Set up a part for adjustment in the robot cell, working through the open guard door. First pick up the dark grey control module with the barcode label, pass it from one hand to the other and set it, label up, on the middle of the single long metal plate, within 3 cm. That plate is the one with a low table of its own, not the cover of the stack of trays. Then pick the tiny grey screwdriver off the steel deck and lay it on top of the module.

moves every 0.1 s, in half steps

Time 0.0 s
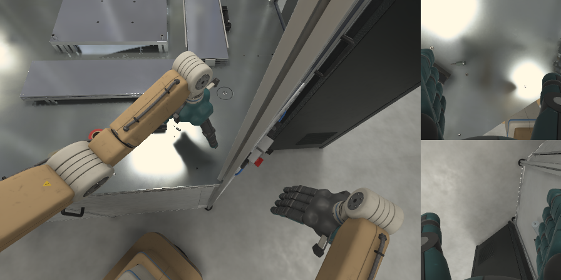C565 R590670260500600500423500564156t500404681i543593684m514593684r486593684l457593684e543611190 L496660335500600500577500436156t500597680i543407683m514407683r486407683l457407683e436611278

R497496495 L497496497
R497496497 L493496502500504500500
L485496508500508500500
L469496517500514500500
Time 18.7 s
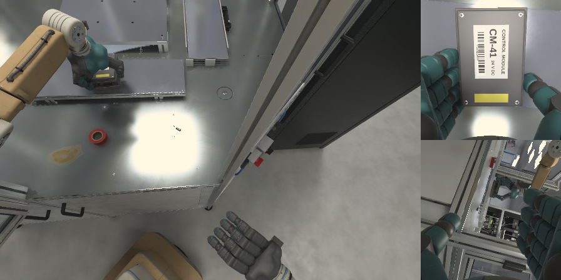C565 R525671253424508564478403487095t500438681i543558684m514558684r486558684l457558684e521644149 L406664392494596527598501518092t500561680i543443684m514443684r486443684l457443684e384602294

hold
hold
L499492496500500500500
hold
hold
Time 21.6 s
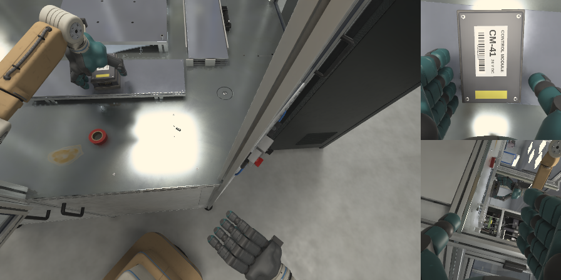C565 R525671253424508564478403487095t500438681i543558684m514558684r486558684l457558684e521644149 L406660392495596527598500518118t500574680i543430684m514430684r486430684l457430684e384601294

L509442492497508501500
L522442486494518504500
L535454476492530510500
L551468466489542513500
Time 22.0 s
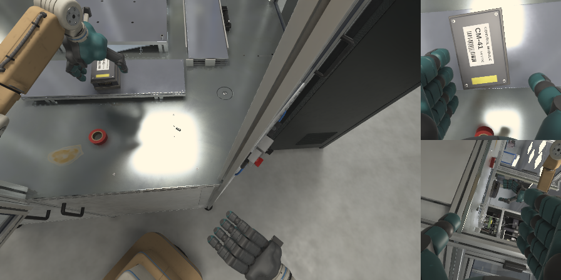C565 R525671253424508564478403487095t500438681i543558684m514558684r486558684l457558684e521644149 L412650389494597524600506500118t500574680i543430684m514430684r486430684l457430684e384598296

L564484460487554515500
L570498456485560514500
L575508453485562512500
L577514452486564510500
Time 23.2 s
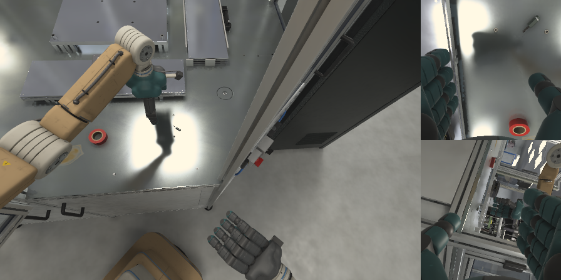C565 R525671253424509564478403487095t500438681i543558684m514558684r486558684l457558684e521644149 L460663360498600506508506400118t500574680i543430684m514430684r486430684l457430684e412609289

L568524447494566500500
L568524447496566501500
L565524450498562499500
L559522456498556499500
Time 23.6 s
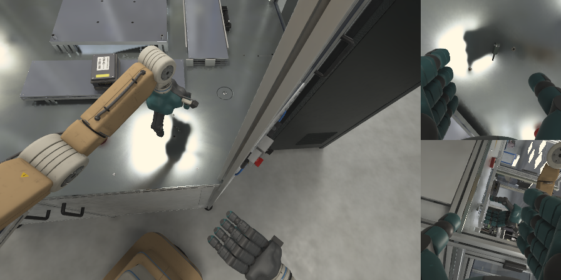C565 R525671253424509564478403487095t500438681i543558684m514558684r486558684l457558684e521644149 L474669349500600504460503408118t500574680i543430684m514430684r486430684l457430684e420614284

L544518462498544499500
L530510472498530499500
L516504484500518500500
L507498492
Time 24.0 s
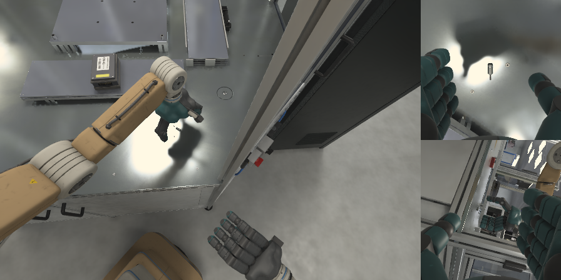C565 R525671253424508564478403487095t500438681i543558684m514558684r486558684l457558684e521644149 L480672345500600503442502419118t500574680i543430684m514430684r486430684l457430684e425615280

L499496496
hold
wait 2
Lt500498500i500501500m500501500r500501500l500501500
Lt500493500i500506500m500506500r500506500l500506500
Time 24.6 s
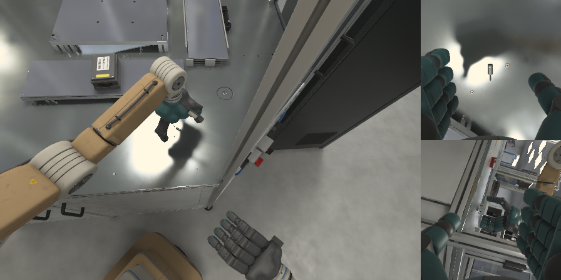C565 R525671253424508565478403487095t500438681i543558684m514558684r486558684l457558684e521644149 L481672345501600503442502419117t500574680i543430684m514430684r486430684l457430684e425616280

Lt500488500i500511500m500511500r500511500l500511500
Lt500488500i500511500m500511500r500511500l500511500
Lt500488500i500511500m500511500r500511500l500511500
Lt500488500i500511500m500511500r500511500l500511500
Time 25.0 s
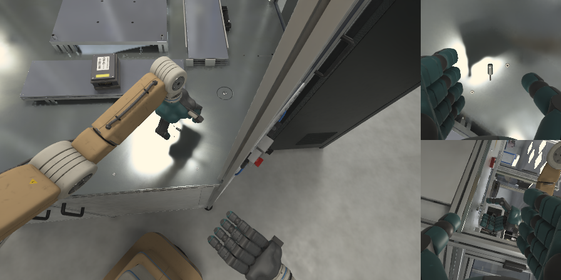C565 R525671253424508564478403487095t500438681i543558684m514558684r486558684l457558684e521644149 L480672345501600503442502419092t500561680i543443684m514443684r486443684l457443684e425616280

Lt500488500i500511500m500511500r500511500l500511500
Lt500488500i500511500m500511500r500511500l500511500
Lt500488500i500512500m500512500r500512500l500512500
Lt500488500i500512500m500512500r500512500l500512500
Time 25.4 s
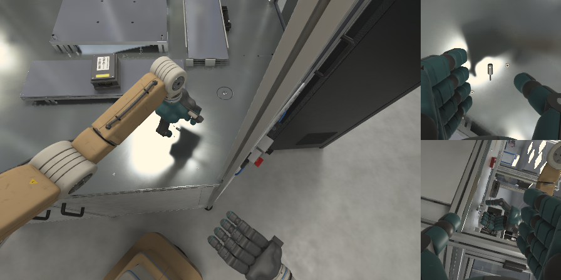C565 R525671253424508564478403487095t500438681i543558684m514558684r486558684l457558684e521644149 L480672345501600503442502419070t500551680i543455684m514455684r486455684l457455684e425616280

Lt500488500i500513500m500513500r500513500l500513500
Lt500488500i500513500m500513500r500513500l500513500
Lt500488500i500513500m500513500r500513500l500513500
Lt500488500i500513500m500513500r500513500l500513500
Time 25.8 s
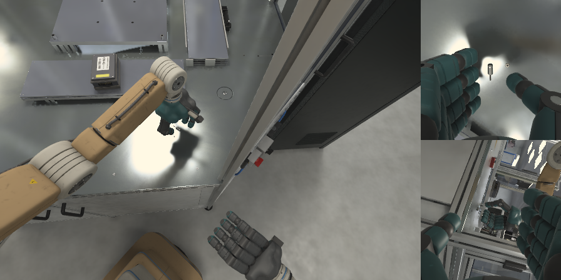C565 R525671253424508564478403487095t500438681i543558684m514558684r486558684l457558684e521644149 L480672345501600503442502419038t500537681i543472684m514472684r486472684l457472684e425616280

Lt500487499i500513499m500513499r500513499l500513499
Lt500487499i500507499m500507499r500507499l500507499
Lt500488500i500505500m500505500r500505500l500505500
Lt500496499i500502500m500502500r500502500l500502500
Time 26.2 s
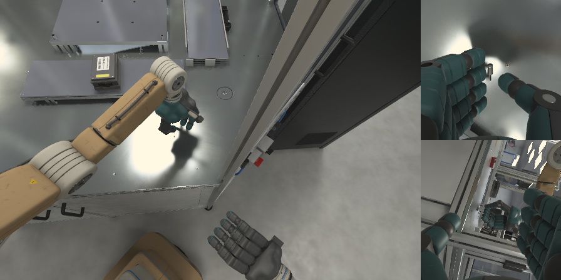C565 R525671253424508564478403487095t500438681i543558684m514558684r486558684l457558684e521644149 L480672345501600503442502419016t500524680i543482684m514482684r486482684l457482684e425616280

Lt500500501i500501500m500501500r500501500l500501500
Lt500496500i500501500m500501500r500501500l500501500
Lt500493498i500503499m500503499r500503499l500503499
Lt500499500i500501500m500501500r500501500l500501500
Lt500499500i500501500m500501500r500501500l500501500
L499498497t500495498i500502499m500502499r500502499l500502499
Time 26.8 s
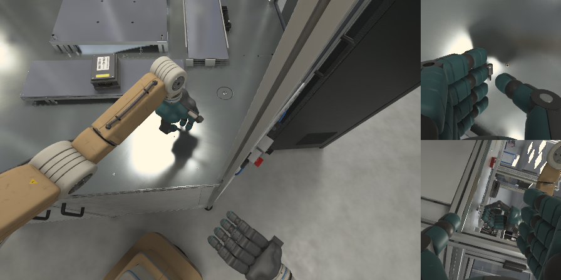C565 R525671253424508564478403487095t500438681i543558684m514558684r486558684l457558684e521644149 L480672345501600503442502419010t500521680i543484683m514484683r486484683l457484683e425616280

Lt500499500i500499500m500499500r500499500l500499500
L499502497
L499508497501500498500
L499512497t500501501
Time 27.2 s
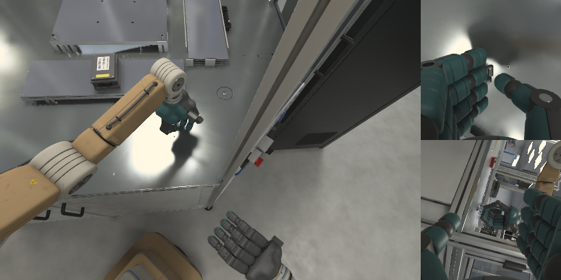C565 R525671253424508564478403487095t500438681i543558684m514558684r486558684l457558684e521644149 L481674345501600503442503419010t500519679i543484683m514484683r486484683l457484683e425616280

L499514497
L501514498501502498500
L501514498
L499514497
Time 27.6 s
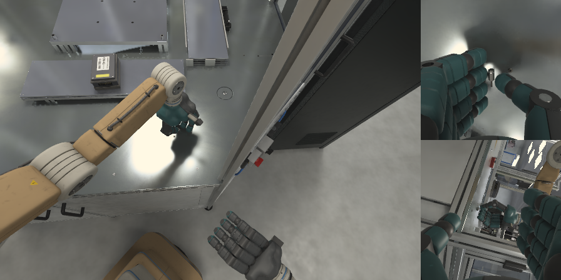C565 R525671253424508564478403487095t500438681i543558684m514558684r486558684l457558684e521644149 L481678345502600503441503419011t500520680i543483683m514483683r486483683l457483683e425616280

L499514497
L499510497
L499504497
L499500497501500498500
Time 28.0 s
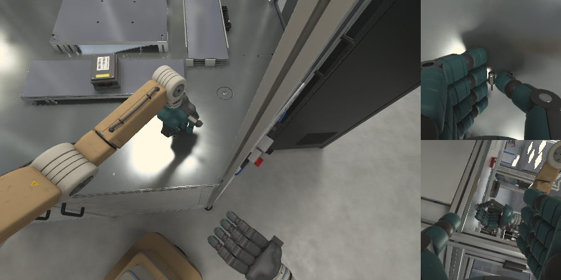C565 R525671253424508564478403487095t500438681i543558684m514558684r486558684l457558684e521644149 L481680345502600503441503419011t500520680i543483683m514483683r486483683l457483683e426616279

L499498496
L497498495500506500500
L496498494500514500500
L488498492501524498500
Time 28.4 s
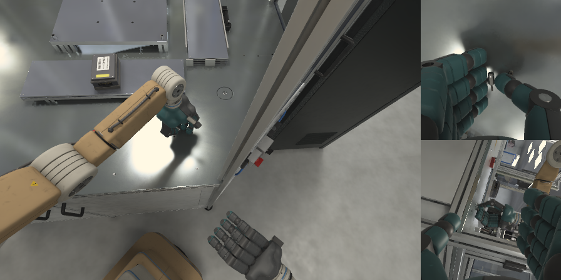C565 R525671253424508564478403487095t500438681i543558684m514558684r486558684l457558684e521644149 L481680345503600502435504424010t500520680i543483683m514483683r486483683l457483683e425617279

L480498489503532499500
L473498485503526499500
L470498482503514497500
L467498478503496497500t500501501
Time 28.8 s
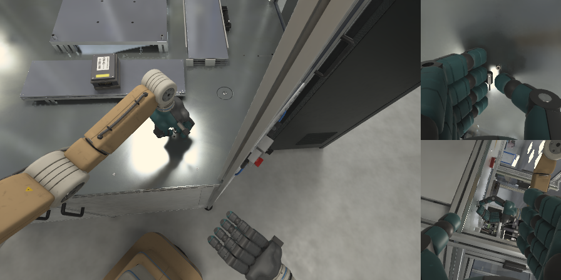C565 R525671253424508564478403487095t500438681i543558684m514558684r486558684l457558684e521644149 L476680342505600504425507435010t500519680i543483683m514483683r486483683l457483683e419622277

L467498472503480497500
L468500464503468497500
L468502456503462497500
L467502447503468497500
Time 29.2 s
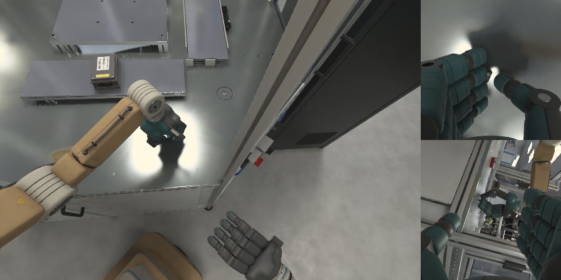C565 R525671253424508564478403487095t500438681i543558684m514558684r486558684l457558684e521644149 L469680334507599509442511419009t500518680i543483683m514483683r486483683l457483683e410630270

L463502441503482497500
L460502436503492499500t500503501
L459502434503496499500
L459504434501500498500t500504501
